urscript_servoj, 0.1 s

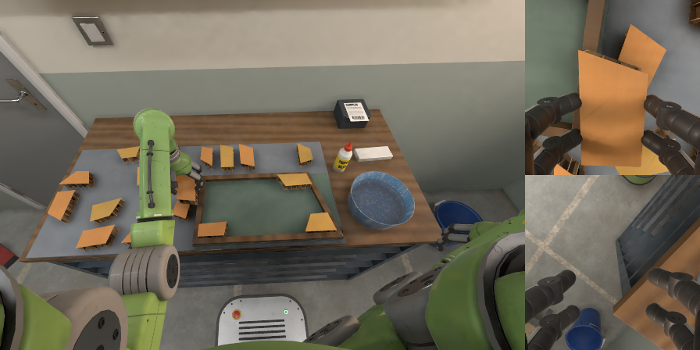R joints 66 -34 95 54 116 152 9, 229 -528 109, 0 0 -100, 75 66 0, 64, tips 18 -40 147, 18 40 147, -18 40 147, -18 -40 146. L joints 4 -22 88 46 60 -148 -24, 482 227 99, 0 1 -100, -17 99 1, 53, tips 18 34 146, 18 -35 146, -18 -35 146, -18 35 146. Torso joints 751. Base. Head -3 56. Camera 103 -4 705, 56 -3 -83, -5 -100 0
servoj([1.1514, -0.6021, 1.6631, 0.9354, 2.0296, 2.6597, 0.1564]) # right
rq_move(126) # right
set_thumb([0.018, -0.040, 0.147]) # right
set_index([0.018, 0.040, 0.147]) # right
set_middle([-0.018, 0.040, 0.147]) # right
set_ring([-0.018, -0.040, 0.146]) # right
servoj([0.0693, -0.3774, 1.5344, 0.8110, 1.0443, -2.5862, -0.4186]) # left
rq_move(148) # left
set_thumb([0.018, 0.034, 0.146]) # left
set_index([0.018, -0.035, 0.146]) # left
set_middle([-0.018, -0.035, 0.146]) # left
set_ring([-0.018, 0.035, 0.146]) # left
set_torso([0.751])
set_base([0.000, 0.000, 0.0000])
set_head([-0.0458, 0.9799])

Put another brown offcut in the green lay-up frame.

servoj([1.1521, -0.6016, 1.6594, 0.9373, 2.0317, 2.6578, 0.1577]) # right
set_index([0.018, 0.039, 0.147]) # right
set_middle([-0.018, 0.039, 0.147]) # right
servoj([0.0003, -0.3650, 1.5370, 0.7870, 1.0276, -2.5539, 0.0418]) # left
rq_move(179) # left
set_thumb([0.018, 0.025, 0.144]) # left
set_index([0.018, -0.021, 0.144]) # left
set_middle([-0.018, -0.021, 0.144]) # left
set_ring([-0.018, 0.021, 0.144]) # left
set_torso([0.752])
set_base([0.000, 0.000, 0.0001])
